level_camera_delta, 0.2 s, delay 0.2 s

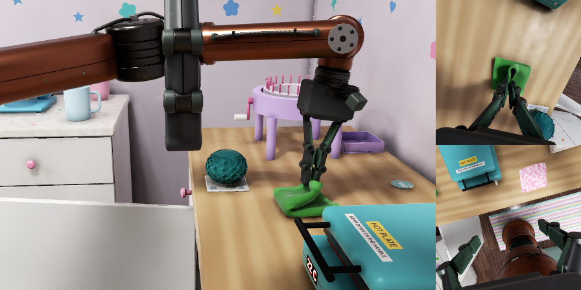R -31 104 388, 0 100 0, 9 0 -100, 138. L 184 322 822, -13 99 -2, -98 -13 -12, 5. Camera 1145, 0 30 95, 100 -1 0

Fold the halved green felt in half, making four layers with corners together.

R500500500500500500500 L517513503500500502523
